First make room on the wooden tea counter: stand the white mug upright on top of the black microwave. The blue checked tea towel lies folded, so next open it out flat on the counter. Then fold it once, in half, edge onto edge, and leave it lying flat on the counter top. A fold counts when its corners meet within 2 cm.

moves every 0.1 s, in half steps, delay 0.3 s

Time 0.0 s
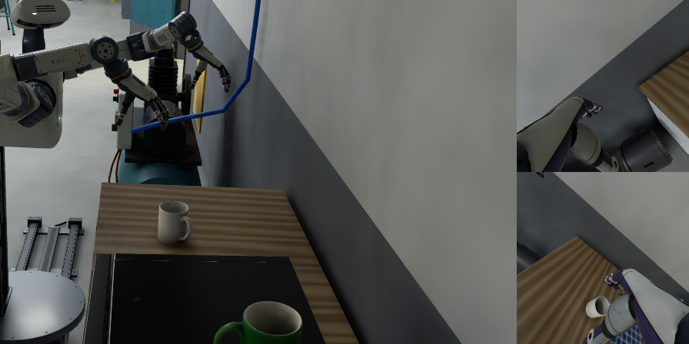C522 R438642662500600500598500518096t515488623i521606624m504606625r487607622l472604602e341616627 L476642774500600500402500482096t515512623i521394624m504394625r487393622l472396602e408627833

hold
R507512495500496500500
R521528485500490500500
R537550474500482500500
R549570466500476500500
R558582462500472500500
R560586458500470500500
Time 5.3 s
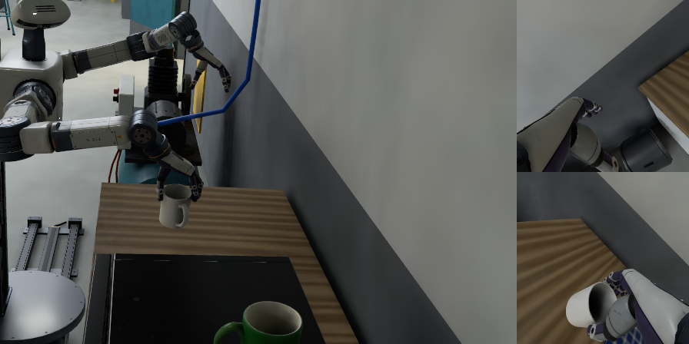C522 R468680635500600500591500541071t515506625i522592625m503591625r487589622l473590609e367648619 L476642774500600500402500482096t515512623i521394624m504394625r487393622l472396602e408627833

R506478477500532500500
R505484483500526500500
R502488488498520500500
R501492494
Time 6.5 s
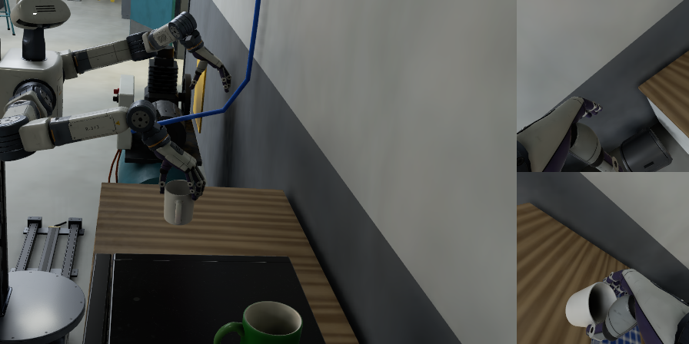C522 R470673627500600500600500501071t516506625i521592625m503591625r487589622l473590609e367647619 L476642774500600500402500482096t515512623i521394624m504394625r487393622l472396602e408627833

R498460500t500523498e500462500 L498462502e500462500
R500450502e502464500 L500452500e500454498
R500444500e506466501 L500444500e499450496
R500446500e504464501 L500448500e498452498
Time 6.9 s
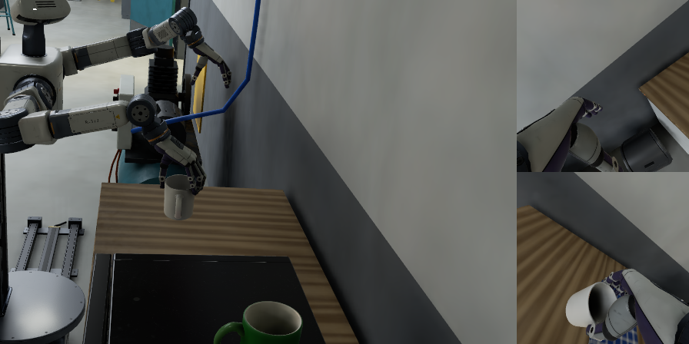C522 R470668627500600500600500501071t516506625i521592625m503591625r487589622l473590609e367642619 L476638774500600500402500482096t515512623i521394624m504394625r487393622l472396602e408624833

R498454500500502500500e502462500 L498454500e500456500
R500452502e500458500 L498454500e500456500
R500454502e500454500 L500456502e500456500
R500458500e498456500 L500460502e500460502
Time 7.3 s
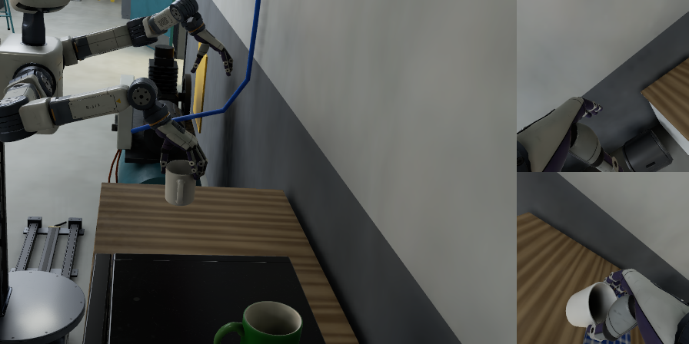C522 R470658627500600500600500500071t515506625i521592625m503591625r487589622l473590609e368635620 L476627774500600500402500482096t515512623i521394624m504394625r487393622l472396602e408614832

R500456500e500458500 L500460502e500458500
R500454500e502462500 L500458500e500460500
R498456500e500458500 L500458500e500458500
R498454502e500458500 L498456500e500458500
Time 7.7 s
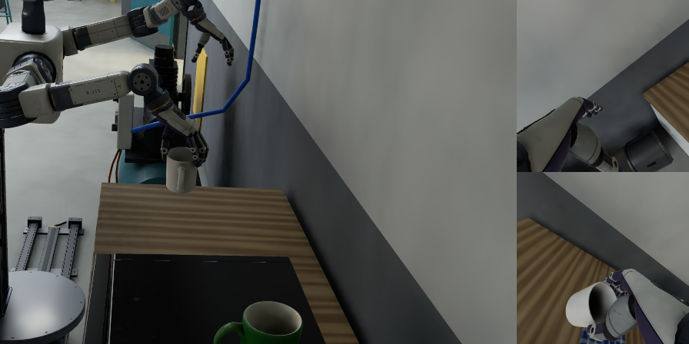C522 R470649627500600500600500500071t515506625i521592625m503591625r487589622l473590609e367626619 L476618774500600500402500482096t515512623i521394624m504394625r487393622l472396602e408605832

R498456502e500458500 L498458502e500458500
R500458502e500460500 L500458502e500460500
R500460500e500458500 L500462500e500460500
R500460500e498458500 L500462500e500460500
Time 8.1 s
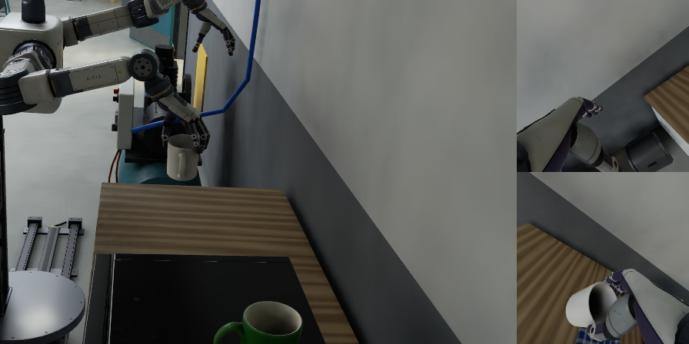C522 R470640627500600500600500500071t515506625i521592625m503591625r487589622l473590609e367617619 L476610774500600500402500482096t515512623i521394624m504394625r487393622l472396602e408597832

R500458500e500462500 L498460500e500460500
R498454500e500462500 L498458502e500460500
R498458502e500462500 L500462502e500462500
R498460502e500462500 L500464502e500464500
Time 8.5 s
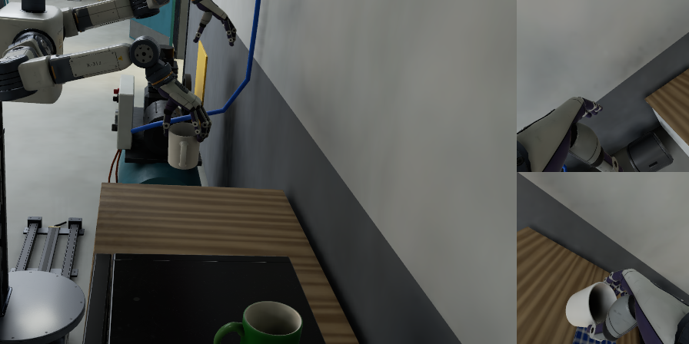C522 R470634627500600500600500500071t515506625i521592625m503591625r487589622l473590609e367609619 L476603774500600500402500482096t515512623i521394624m504394625r487393622l472396602e408588832

R500462502e500464500 L500464500e500464500
R500462500e500462500 L500462500e502462500
R500458500e498456500 L500458500e502458500
R500458500e496446499 L498460500e502458502
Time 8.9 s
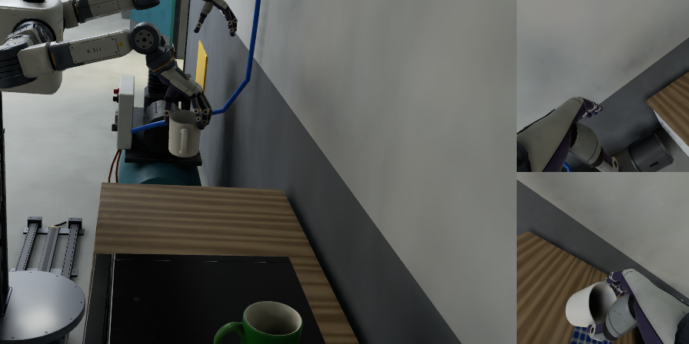C522 R470624627500600500600500500071t515506625i521592625m503591625r487589622l473590609e367601620 L476594774500600500402500482096t515512623i521394624m504394625r487393622l472396602e408581832

R498464500e492442499 L498466502e501460504
R498474502t501522498i498483500m502494500e494458499 L498478502e499472504
Re498482500 L500488502
hold
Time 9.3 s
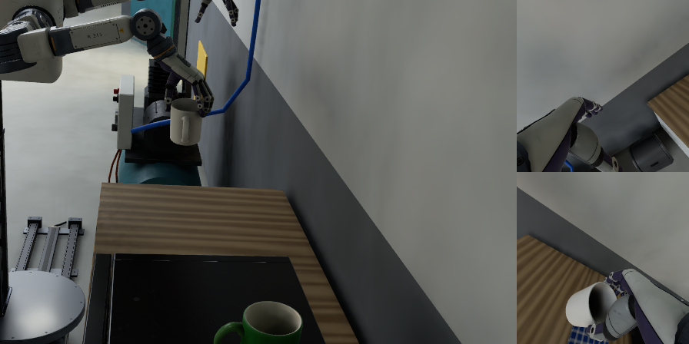C522 R470617627500600500600500500071t515506625i521592625m503591625r487589622l473590609e367592619 L476586774500600500402500482096t515512623i521394624m504394625r487393622l472396602e408572833

hold
hold
R498494500
hold
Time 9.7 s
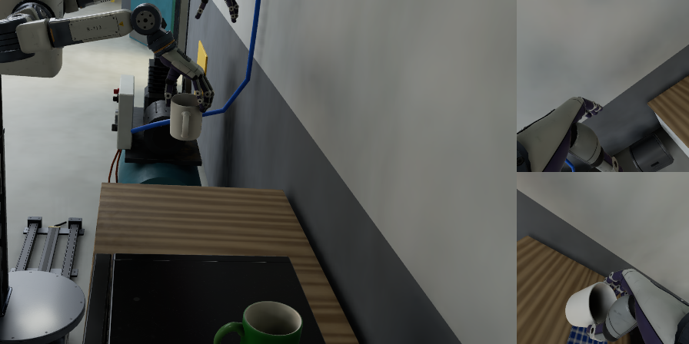C522 R470615627500600500600500500071t515505625i521592625m504591625r487589622l473590609e366587619 L476584774500600500402500482096t515512623i521394624m504394625r487393622l472396602e408569833

hold
B500496500
B500489500
B500480500
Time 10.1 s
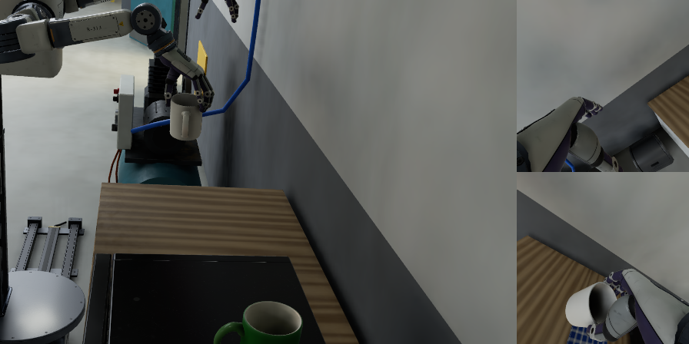C522 R470614627500600500600500500071t515505625i521592625m504591625r487589622l473590609e366587619 L476584774500600500402500482096t515512623i521394624m504394625r487393622l472396602e408569833

B500472500
B500465500
B499459500
B499453500
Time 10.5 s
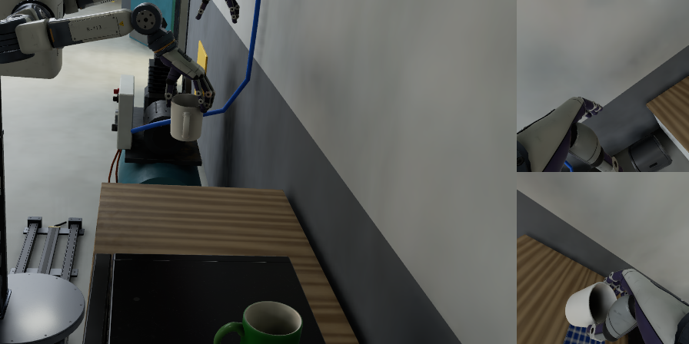C522 R471614622501600499600499500071t515505625i521592625m504591625r487589622l473590609e367587615 L477584770500600499402500482096t515512623i521394624m504394625r487393622l472396602e409569829

R498498500 B500448500
B500442500
B500438500
B500434500
